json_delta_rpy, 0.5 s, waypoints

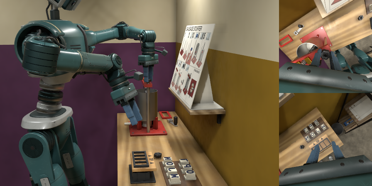R 392 -266 1025, 41 -10 -91, -23 -97 0, 40. L 403 226 1088, 0 0 -100, -52 -86 0, 28. Base. Camera 504 -1284 1326, -10 98 -20, 100 9 -1

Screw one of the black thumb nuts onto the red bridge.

{"right": {"position": {"x": -0.2, "y": 0.1, "z": 0.1}}, "left": {"position": {"x": -0.1, "y": 0.0, "z": 0.0}, "rotation": {"roll": 0.0, "pitch": 0.0, "yaw": -0.2}, "grip": 0.39}}
